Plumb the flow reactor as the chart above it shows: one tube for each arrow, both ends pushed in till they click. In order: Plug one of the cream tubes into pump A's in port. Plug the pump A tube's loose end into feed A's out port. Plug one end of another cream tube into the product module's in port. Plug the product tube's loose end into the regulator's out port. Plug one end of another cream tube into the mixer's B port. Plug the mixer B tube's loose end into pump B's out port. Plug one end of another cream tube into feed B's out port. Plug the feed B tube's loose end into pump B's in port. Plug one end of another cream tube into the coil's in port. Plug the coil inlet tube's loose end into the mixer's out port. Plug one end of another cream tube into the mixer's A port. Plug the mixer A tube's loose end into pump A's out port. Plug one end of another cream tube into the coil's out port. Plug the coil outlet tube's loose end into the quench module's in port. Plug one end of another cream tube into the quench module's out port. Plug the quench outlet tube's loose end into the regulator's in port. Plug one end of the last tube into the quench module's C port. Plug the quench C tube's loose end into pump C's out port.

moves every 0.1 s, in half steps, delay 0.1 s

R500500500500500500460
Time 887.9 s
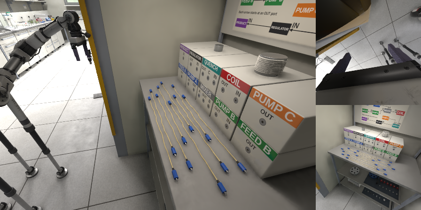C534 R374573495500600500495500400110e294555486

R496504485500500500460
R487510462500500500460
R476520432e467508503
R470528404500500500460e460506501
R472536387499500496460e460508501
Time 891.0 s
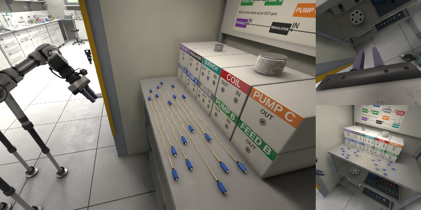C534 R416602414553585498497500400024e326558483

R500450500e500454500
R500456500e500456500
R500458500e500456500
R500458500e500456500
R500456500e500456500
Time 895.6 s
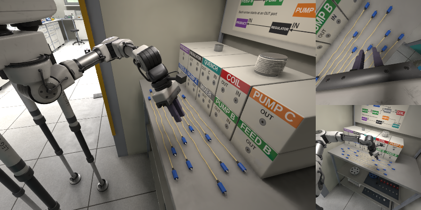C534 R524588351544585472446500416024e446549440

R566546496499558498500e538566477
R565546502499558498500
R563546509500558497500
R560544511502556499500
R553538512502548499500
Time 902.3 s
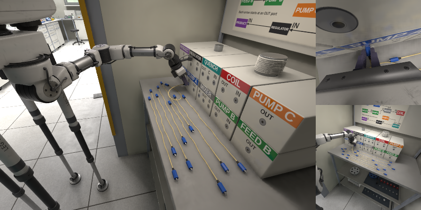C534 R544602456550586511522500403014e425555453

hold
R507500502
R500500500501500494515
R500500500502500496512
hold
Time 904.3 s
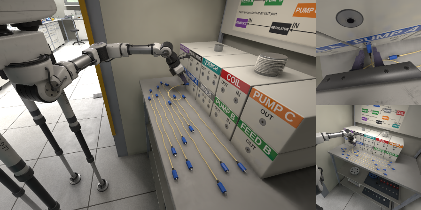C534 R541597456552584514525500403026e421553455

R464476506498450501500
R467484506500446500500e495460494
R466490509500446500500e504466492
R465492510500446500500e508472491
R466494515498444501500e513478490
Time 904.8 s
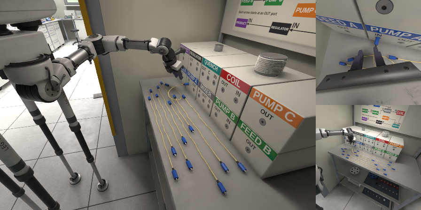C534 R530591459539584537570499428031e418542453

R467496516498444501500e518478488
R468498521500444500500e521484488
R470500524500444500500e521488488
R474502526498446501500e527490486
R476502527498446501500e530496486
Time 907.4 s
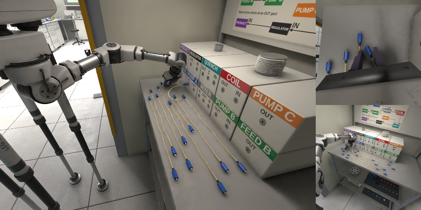C534 R514612474474585546587500550031e440552445

R500500500
hold
hold
hold
hold
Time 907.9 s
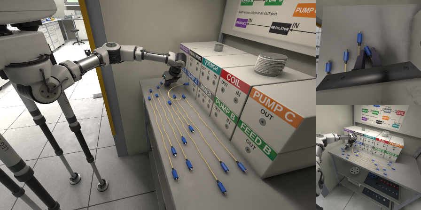C534 R514612474474585546587500549019e440552445

hold
R500502500500500500481
hold
hold
hold
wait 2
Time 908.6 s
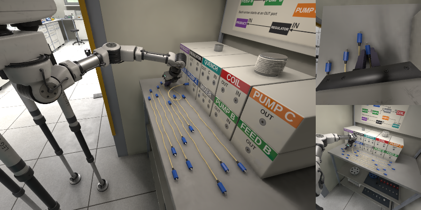C534 R514612474474585546587500549014e440552445

hold
hold
R500492500500502500500
R500482500500506500500
R500478500500518500500
R497480500500532500500
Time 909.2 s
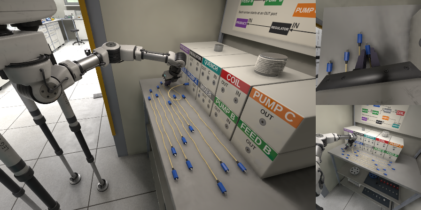C534 R515610474476585547589500546014e438550446

R498480501500546500500e453472522
R500476503500554500500e446468522
R498474501500556500500e439472523
R498474501499556498500e436478523
R498474504499556498500e435482521
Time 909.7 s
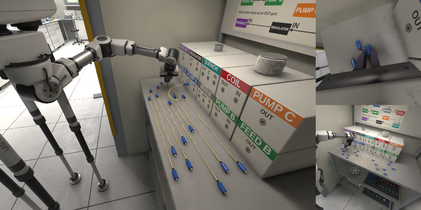C534 R514604474496584554600500507014e427544451

R498474504500556500500e435486518
R499476506500558500500e437490517
R501478507500558500500e438498516
R503480513500556500500e444504514
R508484517500556500500e450512511
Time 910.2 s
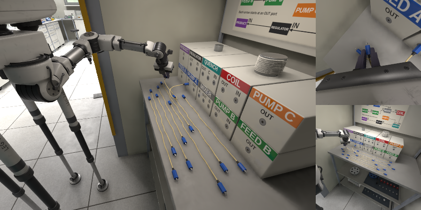C534 R514597476526584547587500451014e407541456

R515494516500558500500e460522511
R518502516500558500500e472526510
R520508515499556498500e479532509
R520510512500556497500e486538508
R523512513502556499500
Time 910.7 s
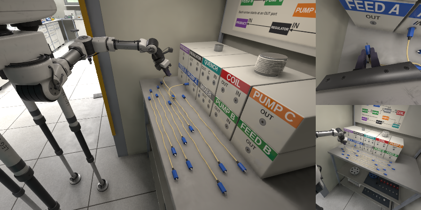C534 R518597480547584526551499414014e400549458

R528514513502552499500
R542520515500532500500
R554522516500512500500
R550516511
R532510508e535498493
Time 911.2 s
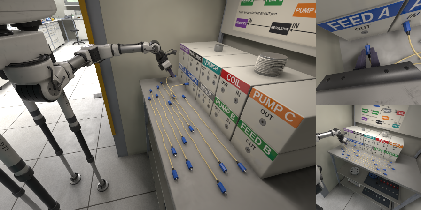C534 R527601483553584511523499403014e408557458

R514504504e515492496
Re504496499
hold
R500500500
hold
R510498503501500502500
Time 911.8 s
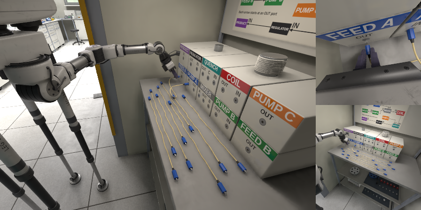C534 R532602484553584512523499403014e412556457

R517498505501502504500
R521498504
R518500503501500502500
R520500502
R521500504
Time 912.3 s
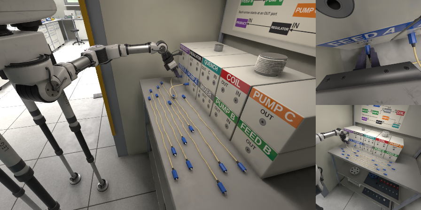C534 R535602485551585512522500403014e418556456

R521500504
hold
hold
R506498501
R503500500502500496514
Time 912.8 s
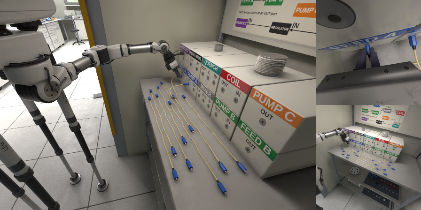C534 R536602485549586512522500403014e420556455

R502500499500500497512
R502498499500500497500
hold
hold
hold
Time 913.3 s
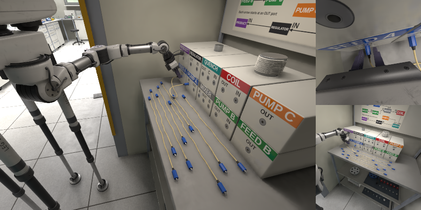C534 R537602485551585512523500403026e419556455

hold
hold
R489482499
R476464496500496500503
R467458493500478500500
R464466493500456500500e466450502
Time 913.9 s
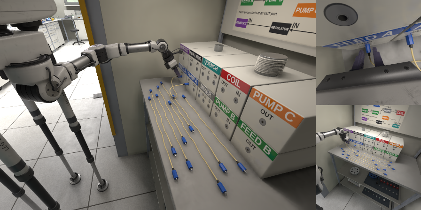C534 R534598485551585513524500403026e416555456

R461476493500444500496e473444498
R460482491500442500500e481450495
R458488492500442500500e489456493
R458492492500440500505e498462491
R457494494500440500500e505466491
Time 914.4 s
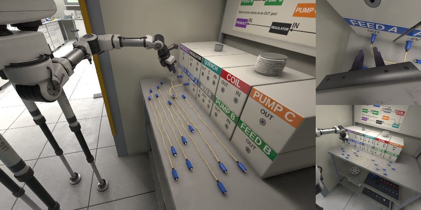C534 R523591482538585537569500428024e410540455

R458496492500440500500e511472488
R458500495500440500500e517478489
R458504495500440500500e520484489
R461512496500440500500e525490490
R465522497498440501500e532504492
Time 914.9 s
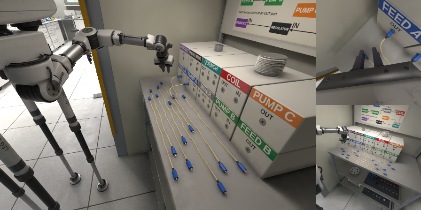C534 R511591481513584552597500476024e414535453

R476532499500442500500e542512492
R484540500500444500500e547520491
R492546499500456500500e541526493
R494548499500472500500e526528497
R496542501500488500500e516522500
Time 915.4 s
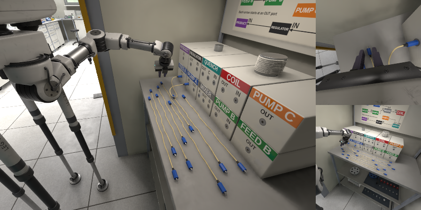C534 R506601481488585552597500523024e424540451

R498534501500496500500
R501520502
hold
hold
hold
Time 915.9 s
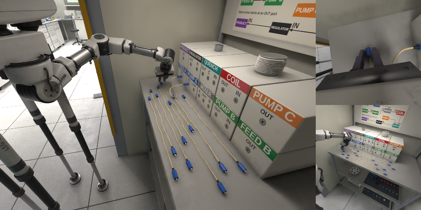C534 R506607481486585552597500526024e425543451

R497512500498502501495
R496524498
R497524500500502500500
R500516500500502500505
hold
R500504500500500500481
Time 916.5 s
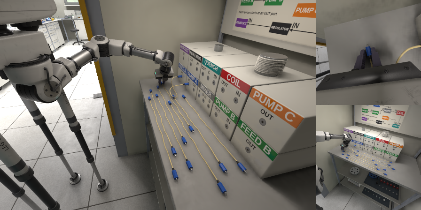C534 R505612481486585551597501525019e424545452

hold
hold
hold
hold
hold
R499488498
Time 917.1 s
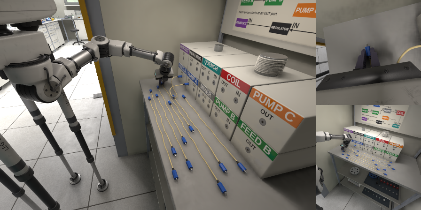C534 R505612481486585551597500525014e424545452

R499474498500502500500
R500466500500514500500
R501466502500528500500e470470504
R503460500500542500500
R502452499500550500500
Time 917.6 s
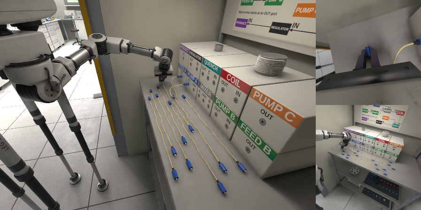C534 R505606481492585552599500514014e421541452

R499448498500554497500
R500448500500554497500e435476508
R500450500500554500500e440476505
R500452500500554500500e444484504
R503450500500554500500e444492504
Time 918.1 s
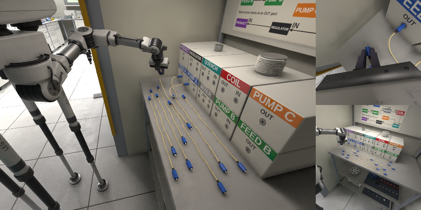C534 R505591480521585549592500462014e402533455

R504448499500554500500e451498503
R507448499502554499500e460502504
R510450500502554499500e468510505
R514452502500554500500e482518507
R520454502500554500500e495520507
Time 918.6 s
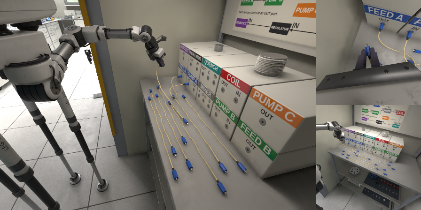C534 R507578480542584534562500422014e392535456

R528460503500554500500e508522507
R537466504502552499500e528524506
R560476508500538500500e560520501
R581488512500522500500e587512494
R584504512e588510489
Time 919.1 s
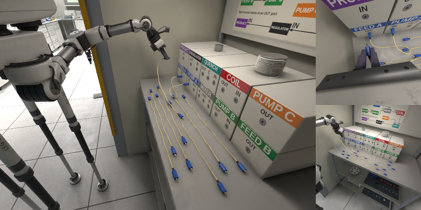C534 R516569481552584514527499404014e399539457

R568516512e573512488
R549512510e550506489
R531506506
R514502504
R504502502
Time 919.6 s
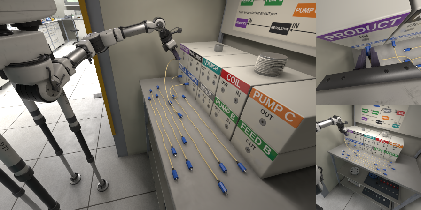C534 R533571484553584512523500403014e417541454

hold
hold
R507498502501502502500
R515496506500502503500
R519498505
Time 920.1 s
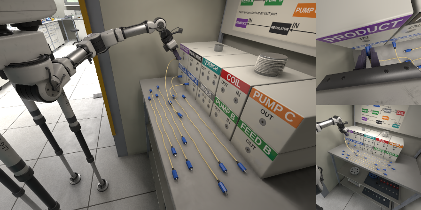C534 R534571485552584512522500402014e419542453

R520498502
R518498503
R522498505
hold
R512498503
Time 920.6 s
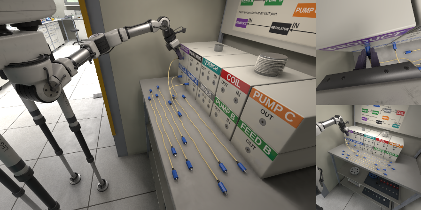C534 R537571486551586511522500402014e424542451

hold
hold
hold
R507498502
R503498500502500496514
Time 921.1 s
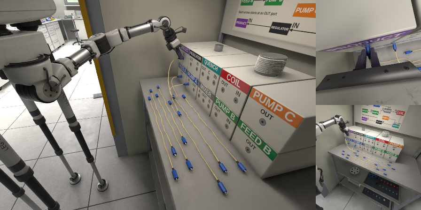C534 R537571486550586511522500402014e424542451

R500498500502500496512
hold
hold
hold
R500502500500500500500
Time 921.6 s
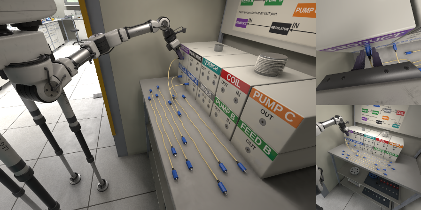C534 R537570485552585512522500402026e423542452

hold
hold
hold
R489482496
R474466487500500500503
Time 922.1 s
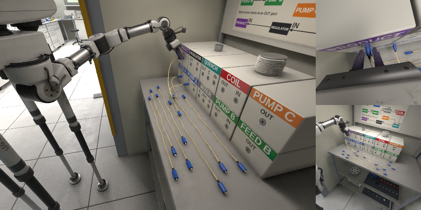C534 R537570485552585512522500402026e423542452

R448458460e437466511
R424464433e406464516
R412482414e394472515
R417500405498502501495e403484510
R440516402498516501500e429500508
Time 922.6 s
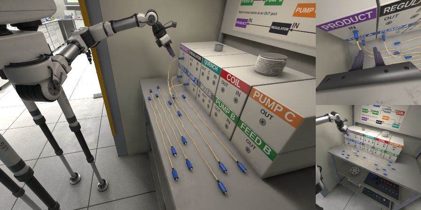C534 R518563468552585512522500402029e400534455

R463522402498532501500e458518508
R487528406498546501505e486536511
R503534411498554501500e509540511
R514536415500556500500
R518536417500556500500
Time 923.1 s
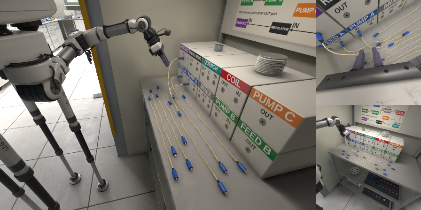C534 R515570443552585491482501402024e396542457

R519534418498556501500
R519536418498556501500e550542501
R520536415500556500500e552536497
R520536415500556500500e556536494
R520536415500556500500e565536489
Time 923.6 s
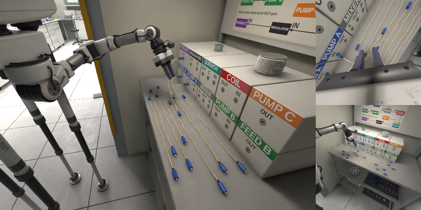C534 R520580421540585466435501424024e410553458

R520536415500556500500e569532484
R519536418500556500500e572528478
R517540422500556500500e574530474
R516552431500556500500e570534472
R515566442500552500500e563540470
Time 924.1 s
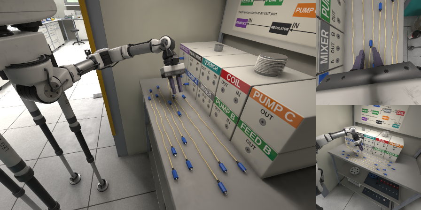C534 R524589401520585451408500462024e425560453

R510572461500534500500e539542479
R507568477500516500500e517534489
R503552490
R500536497
R500518500
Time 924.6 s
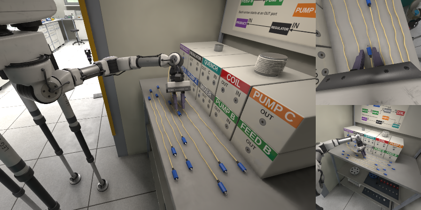C534 R526606394509585448401500483024e435569448

hold
hold
R499510498500498500495
R499520496498498501500
R500522497
R500516500
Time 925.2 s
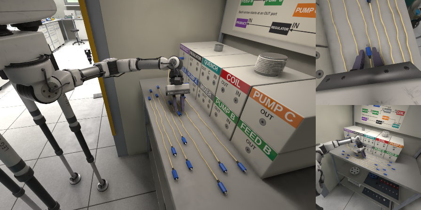C534 R526610393509585448402500482019e435573448

R500510500
R500506500500500500481
hold
hold
hold
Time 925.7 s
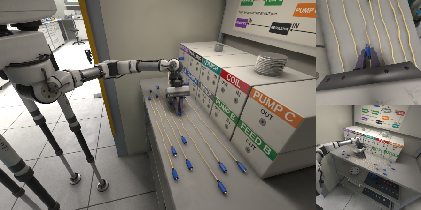C534 R526612393509585447402500482013e434573448

hold
hold
R498488501
R495474504502498499500e492482506
R487460510500488500500e480476513
R481450515499476498500e463470521
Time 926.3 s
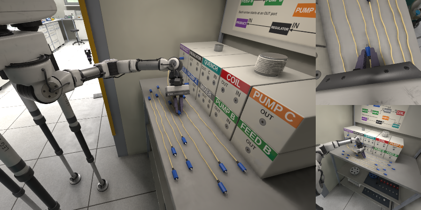C534 R526609393510585448402500481013e434572449

R472440520499462498500
R465434523500450500500
R463432527498446501500
R465432530497446500500e428448522
R469434535499446498500
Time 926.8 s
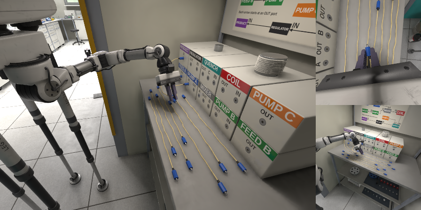C534 R517591400531584456418500443013e414560457

R471436541500446500500
R475440546500446500500
R481444551500446500500e449442500
R488448558500446500500e453440496
R491450563499446498500e460440491
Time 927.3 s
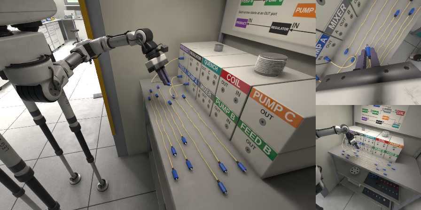C534 R511575412549584477456501410013e399545458

R498456568499444498500
R503460572500444500500
R514470573500446500500
R527480576500448500500e517472489
R545496579500458500500e539500497
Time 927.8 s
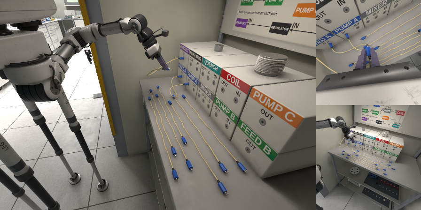C534 R512565431555584503505500400013e396533455

R562510581500472500500
R578520581502486499500
R585524578e569522494
R580522559e567518491
R565516537
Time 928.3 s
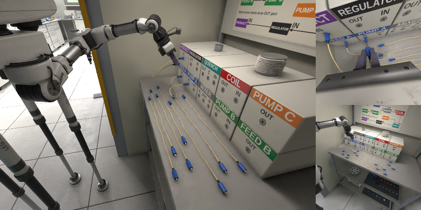C534 R528568450553584512523500403013e409537454

R546510520
R530508509
R515504503
hold
hold
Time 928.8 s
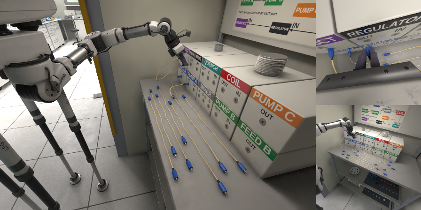C534 R540571456553584513523500403013e420540452

hold
R510498500498500504500
R518496501
R521498501500502503500
R520500502
